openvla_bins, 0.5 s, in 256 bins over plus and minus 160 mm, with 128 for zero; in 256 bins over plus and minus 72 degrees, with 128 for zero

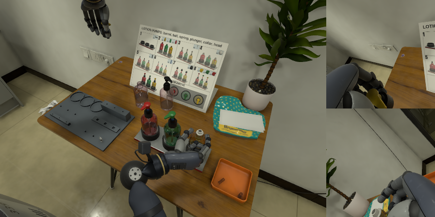R 108 80 550, 46 -59 67, 89 33 -32, 21, tips 15 21 125, 15 71 126, 6 43 74, -10 41 66, -21 39 59. L -203 -272 641, 1 69 72, 38 66 -64, 21, tips 17 -28 124, 20 -65 126, 4 -62 125, -13 -59 122, -28 -60 109. Base. Camera 604, -1 -69 -72

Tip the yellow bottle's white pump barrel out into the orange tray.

130 124 132 128 128 128 1 129 140 125 129 115 125 128 128 126 128 128 126 128 128 127 128 128 128 128 128 128 15 128 128 128 128 128 128 128 128 128 128 128 128 128 128 128 128 128 128
